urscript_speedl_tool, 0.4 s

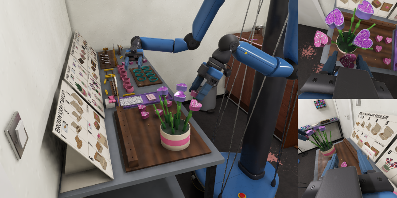R -109 400 1101, -8 29 -95, -100 0 8, 57. L 166 427 807, -54 83 -14, -25 0 97, 57. Base. Camera 660, -3 48 88, 100 6 0

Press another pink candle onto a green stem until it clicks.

speedl(in_tool([0.000, 0.000, 0.000, 0.00, 0.00, 0.00]), a=5) # right
rq_move(101) # right
speedl(in_tool([0.000, 0.000, -0.016, 0.00, 0.00, 0.00]), a=5) # left
rq_move(101) # left
set_base([0.000, 0.000, 0.000])
